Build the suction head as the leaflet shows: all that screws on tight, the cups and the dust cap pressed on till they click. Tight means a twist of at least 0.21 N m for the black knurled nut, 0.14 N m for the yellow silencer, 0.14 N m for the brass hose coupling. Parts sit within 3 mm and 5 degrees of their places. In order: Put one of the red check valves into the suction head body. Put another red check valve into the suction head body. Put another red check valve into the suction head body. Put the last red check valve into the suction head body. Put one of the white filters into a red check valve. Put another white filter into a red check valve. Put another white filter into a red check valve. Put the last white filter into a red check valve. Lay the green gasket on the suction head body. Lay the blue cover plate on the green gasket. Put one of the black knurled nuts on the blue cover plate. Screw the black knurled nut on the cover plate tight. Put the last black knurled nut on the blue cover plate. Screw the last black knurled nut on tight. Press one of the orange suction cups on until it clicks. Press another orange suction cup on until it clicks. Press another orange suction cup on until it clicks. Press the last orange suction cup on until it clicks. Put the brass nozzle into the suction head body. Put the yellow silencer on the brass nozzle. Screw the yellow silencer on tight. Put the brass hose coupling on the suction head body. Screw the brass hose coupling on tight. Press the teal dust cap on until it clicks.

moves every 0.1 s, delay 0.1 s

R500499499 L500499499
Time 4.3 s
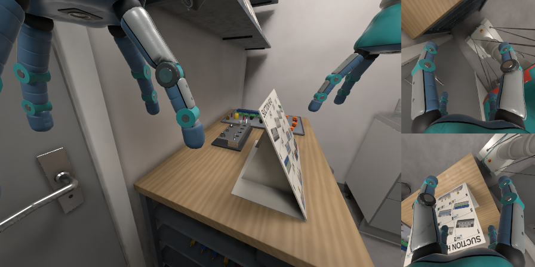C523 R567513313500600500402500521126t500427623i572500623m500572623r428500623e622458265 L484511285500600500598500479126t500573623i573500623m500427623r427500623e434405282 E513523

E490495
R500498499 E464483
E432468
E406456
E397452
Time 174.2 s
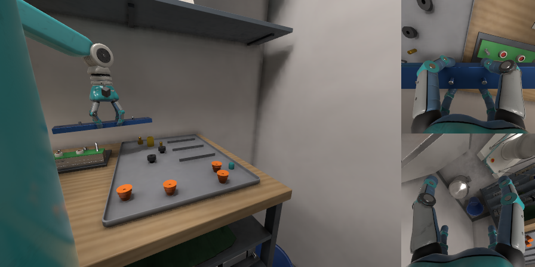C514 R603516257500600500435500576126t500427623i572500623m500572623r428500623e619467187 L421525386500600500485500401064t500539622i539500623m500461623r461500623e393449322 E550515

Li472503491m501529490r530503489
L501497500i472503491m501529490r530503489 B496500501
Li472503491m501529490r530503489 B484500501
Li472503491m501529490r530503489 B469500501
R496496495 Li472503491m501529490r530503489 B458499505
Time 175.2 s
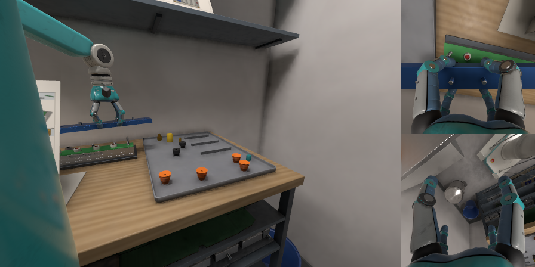C514 R603516257500600500435500576126t500427623i572500623m500572623r428500623e620467187 L421525386500600500485500401064t500539623i539500623m500461623r461500623e394450323 E550515

Li472504491m501529490r530504489
Li472504491m501529491r530504489
Li472504491m501529491r530504489
Li472504491m501529491r530504489
Lt500481495i472504491m501528491r530504489
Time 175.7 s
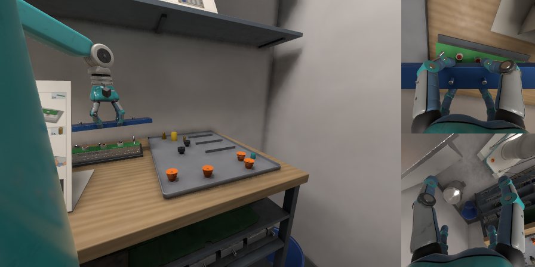C514 R603517257500600500435500576126t500427623i572500623m500572623r428500623e619466186 L421525386500600500485500401064t500539623i539500623m500461623r461500623e393449323 E550515

Li472504491m501528491r530504489
Li472504491m501528491r530504489
Li472504491m501528491r530504489
Li472504491m501528491r529504489
L498497499500501500500i472504491m501528491r529504489 B500500500
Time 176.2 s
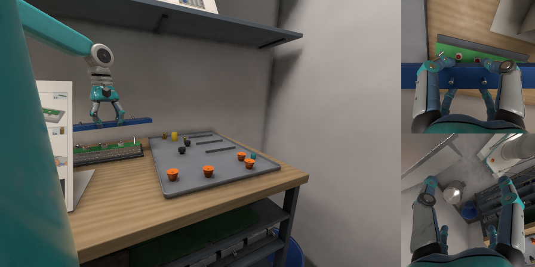C514 R603516257500600500435500576126t500427623i572500623m500572623r428500623e619467187 L421525386500600500485500401064t500539623i539500623m500461623r461500623e393449323 E550515

L492497497500504500500i472504491m501528491r529504489
L484496494500508500500i472504491m501528491r529504489
L477496491500511500500i472504491m501528491r529504489
L475496490500513500500i472504491m501528491r529504489
L480496492500510500500i472504491m501528491r529504489
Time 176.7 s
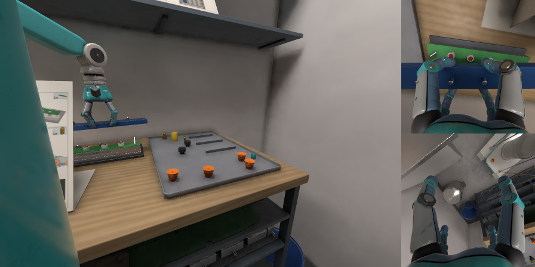C514 R603516257500600500435500576126t500427623i572500623m500572623r428500623e619467187 L415525384500600500474500403064t500539623i539500623m500461623r461500623e391449319 E550515

L487496495500507500500i472504491m501528491r529504489
L494496497i472504491m501528491r529504489
Li472504491m501528491r529504489
Li472504491m501528491r529504489
Li472505491m501528491r529504489
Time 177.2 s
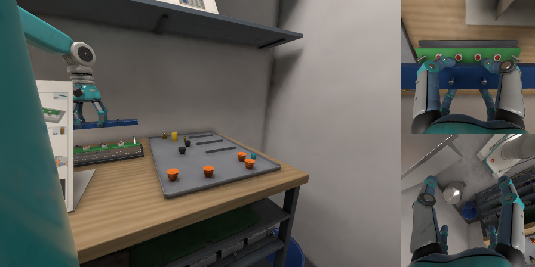C514 R603516257500600500435500576126t500427623i572500623m500572623r428500623e619467186 L409525382500600500463500407064t500539623i539500623m500461623r461500623e389448316 E550515

L500498499i472505491m501528491r529504489
L500504498i472505491m501528491r529505489
L501510497i472505491m501528491r529505489
L501513496i472505491m501528491r529505489
L501513496i472505491m501528491r529505489
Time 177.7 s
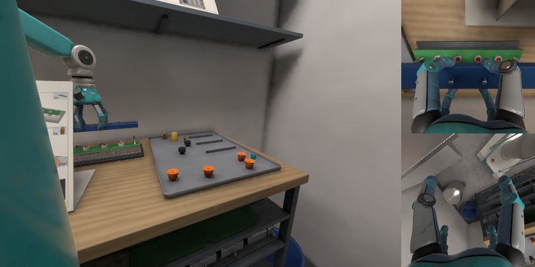C514 R603516257500600500435500576126t500427623i572500623m500572623r428500623e619467187 L409528381500600500464500407064t500539623i539500623m500461623r461500623e389448316 E550515

L501511497i472505491m501527491r529505489
L500509498i472505491m501527491r529505489
L500507499i472505491m501527491r529505489
L500505499i472505491m502527491r529505489
L500503500i472505491m502527491r529505489
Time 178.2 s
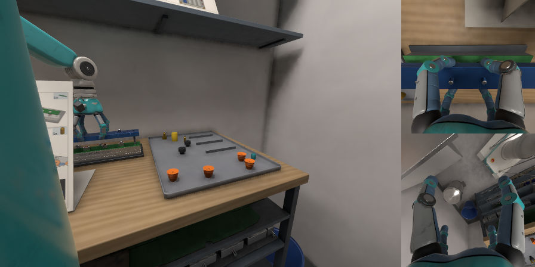C514 R603516257500600500435500576126t500427623i572500623m500572623r428500623e619467186 L409536380500600500464500407064t500539623i539500623m500461623r461500623e390449318 E550515

L499502500i472505491m502527491r529505489
Li472505491m502527491r529505489
Li472505491m502527491r529505489
Li472505491m502527491r529505489
Li472505491m502527491r529505489
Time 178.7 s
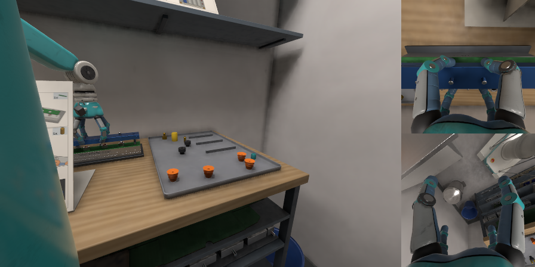C514 R603516257500600500435500576126t500427623i572500623m500572623r428500623e619467186 L409538381500600500464500407064t500539623i539500623m500461623r461500623e391449319 E550515

L500498499i472505491m502527491r529505489
L500501499i472505491m502527491r529505489
L500505499i472505491m502527491r529505489
L500507499i472505491m502527491r529505489
L500508499i472505491m502527491r529505489
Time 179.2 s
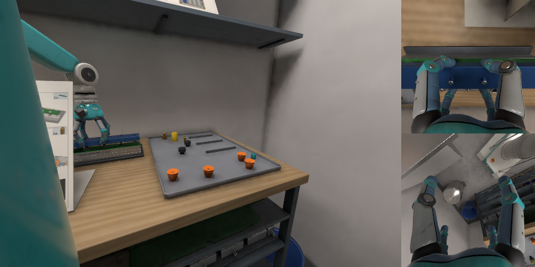C514 R603516257500600500435500576126t500427623i572500623m500572623r428500623e619467187 L409540380500600500464500407064t500539623i539500623m500461623r461500623e391450320 E550515

L500506499i472505491m502527491r529505489
L500503500i472505491m502527491r529505489
Li472505491m502527491r529505489
Li472505491m502527492r529505490
Li472505491m502527492r529505490
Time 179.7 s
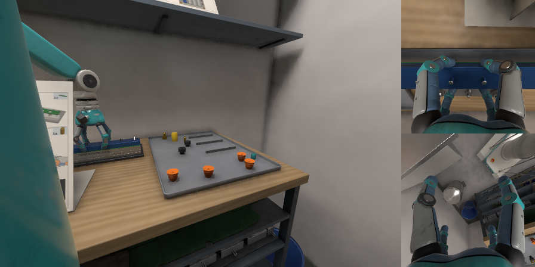C514 R603517257500600500435500576126t500427623i572500623m500572623r428500623e619467187 L409544381500600500464500407064t500539623i539500623m500461623r461500622e392450322 E550515

Li472505491m502527492r529505490
L499499499t500486497i480503495m501519495r521503494
Lt500496499i494501499m500506499r506501499
Lt500501500i501500500m500499500r499500500
Lt500502500i502500500m500498500r498500500
Lt500503500i503500500m500497500r497500500
Lt500504500i504500500m500496500r496500500
Lt500509500i509500500m500492500r492500500
Lt500507500i507500500r492500500
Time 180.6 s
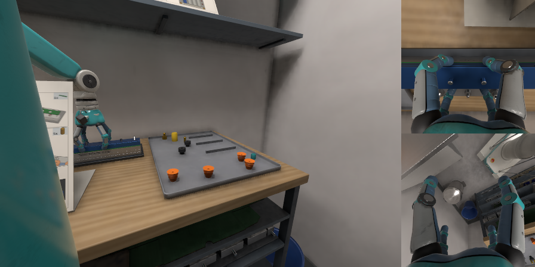C514 R603517257500600500435500576126t500427623i572500623m500572623r428500623e619467187 L409544380500600500464500407073t500543623i543500623m500457623r457500623e392450322 E550515

Lt500504500m500496500r495500500
L500498500i501500500r499500500
hold
hold
L500497499
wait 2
